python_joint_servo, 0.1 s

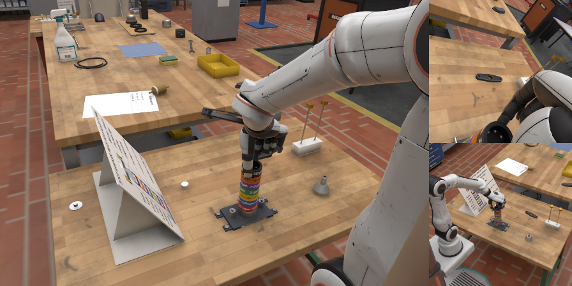R joints -1 -6 134 -58 38 68, 525 -61 192, 0 0 -100, 77 -64 0, 32, tips 22 29 176, 21 102 178, 9 64 89, -15 61 79, -31 59 72. Torso joints 505. Base. Camera -100 295 725, 78 -30 -55, -34 -94 3
arm.servo_j([-0.026, -0.112, 2.334, -1.005, 0.663, 1.191])
arm.gripper.move(0.032)
arm.move_thumb(0.022, 0.029, 0.176)
arm.move_index(0.021, 0.102, 0.178)
arm.move_middle(0.009, 0.064, 0.089)
arm.move_ring(-0.015, 0.061, 0.079)
arm.move_little(-0.031, 0.059, 0.072)
torso.move(0.505)
base.move(0.000, 0.000, 0.000)

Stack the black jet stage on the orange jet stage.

arm.servo_j([-0.027, -0.109, 2.333, -1.007, 0.663, 1.194])
arm.gripper.move(0.017)
arm.move_thumb(0.022, 0.041, 0.175)
arm.move_index(0.023, 0.091, 0.176)
arm.move_middle(0.009, 0.063, 0.089)
arm.move_ring(-0.015, 0.062, 0.079)
